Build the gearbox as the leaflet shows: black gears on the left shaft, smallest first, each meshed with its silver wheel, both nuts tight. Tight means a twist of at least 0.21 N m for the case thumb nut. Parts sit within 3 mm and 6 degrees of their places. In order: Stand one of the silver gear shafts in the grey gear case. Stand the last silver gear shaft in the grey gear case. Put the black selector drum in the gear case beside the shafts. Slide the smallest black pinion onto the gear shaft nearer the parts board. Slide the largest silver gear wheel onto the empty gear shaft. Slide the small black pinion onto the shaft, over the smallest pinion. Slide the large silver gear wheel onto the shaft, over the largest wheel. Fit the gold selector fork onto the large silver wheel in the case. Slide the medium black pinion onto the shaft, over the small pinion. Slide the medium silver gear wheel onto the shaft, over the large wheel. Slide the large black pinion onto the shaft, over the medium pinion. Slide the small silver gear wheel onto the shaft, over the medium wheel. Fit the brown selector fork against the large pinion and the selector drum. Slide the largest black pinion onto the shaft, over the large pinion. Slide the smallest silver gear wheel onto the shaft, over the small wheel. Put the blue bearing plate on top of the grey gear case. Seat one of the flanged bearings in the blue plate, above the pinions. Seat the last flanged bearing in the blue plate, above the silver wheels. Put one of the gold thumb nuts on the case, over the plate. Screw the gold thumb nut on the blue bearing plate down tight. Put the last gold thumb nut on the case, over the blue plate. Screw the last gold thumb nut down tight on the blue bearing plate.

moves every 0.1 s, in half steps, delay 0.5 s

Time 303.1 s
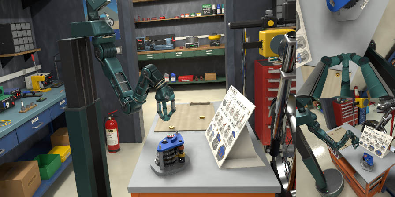C513 R511614623500600501411499545000t500494652i506503653m494503653e467605667

R496508418498522499500
R498510439497516500500
R498508462497510500500
R500504483
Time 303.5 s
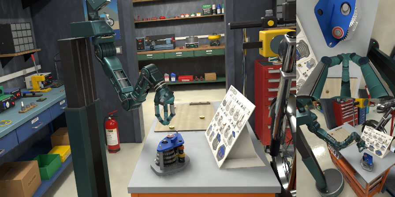C513 R509611600499600501422499563000t500494652i506503653m494503653e468597655

R501500496498502499500
hold
hold
hold
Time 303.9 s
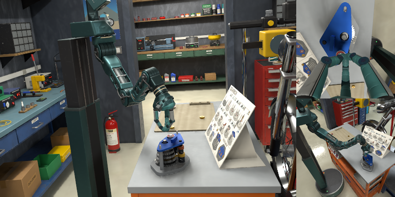C513 R508613584499600501432499573000t500494652i506503653m494503653e469589646

hold
R504502525500494500500
R507504552500486500500
R510506581500478500500
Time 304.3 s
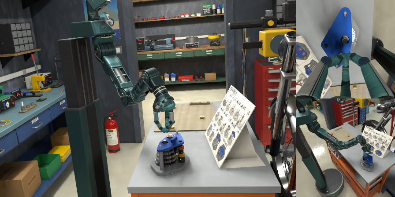C513 R508613582500600501433499574000t500494652i506503653m494503653e469588645

R510508601500474500500
R513510608500472500500
R516512611502470501500
R516514611502470501500
R516514611502472501500t500523485i471483475
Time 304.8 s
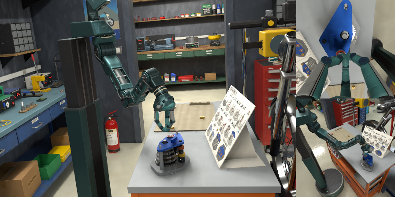C513 R509614588500600500429500571000t500494652i506503653m494503653e468591648

R514516609502472501500t500512491i482490485m518490485
R514518609503470500500t500488499i505503496m495503496
R516516611503470500500t500471501i518511499m482511499
R516514611502470501500t500476501i521512501m479512501
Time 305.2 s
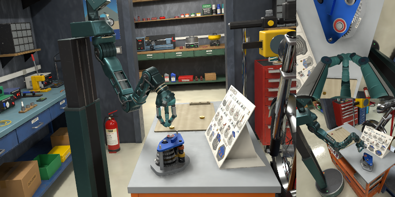C513 R512616610500600500416500555000t500494652i506503653m494503653e467601661

R515514612502470501500t500484501i519511503m481511503
R512514613503470500500i511506501
R515514612503470500500t500498500
R516514611502470501500
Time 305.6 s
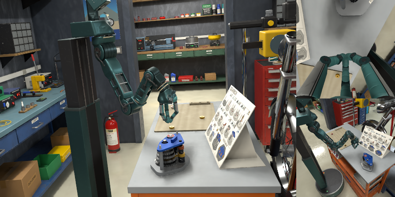C513 R515619634500600499406500535000t500492651i506504651m494504651e466609674

R517516609502470501500
R514518609503470500500
R513518611501470498500
R512516613501470498500
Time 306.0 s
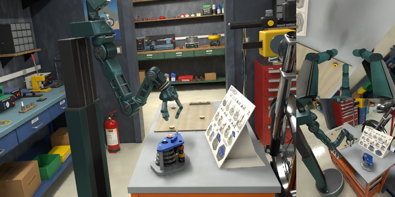C513 R518622658500600500401500514048t500466653i528516653m472516652e463613685

R513514611503470500500
R516514608502470501500
R517516606500470500500
R516518608503470500500
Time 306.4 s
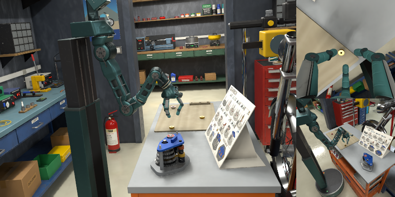C513 R521626682499600500400499491051t500466652i530517652m471517653e461615695

R513516608503472500500
R512512610503472500500
R509510610501472498500
R509508610501472498500
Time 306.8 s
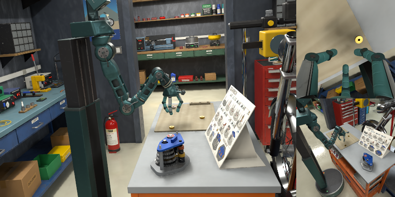C513 R524629706499600499405499469051t500466652i530517652m471517653e460616703

R509510610503474500500
R510512609503476500500
R510514606503478500500
R509514603503480500500
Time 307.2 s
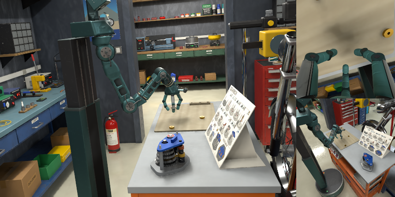C513 R527632729499600499414499449051t500466652i530517652m471517653e462615709

R511516604501480498500
R510516606501482498500
R509512600503486500500
R507508589503488500500
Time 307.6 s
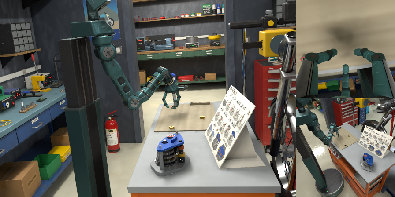C513 R529635753499600499426499433051t500466652i530517652m471517653e466613718

R505506565501490498500
R502502541501494498500
R501500518
hold
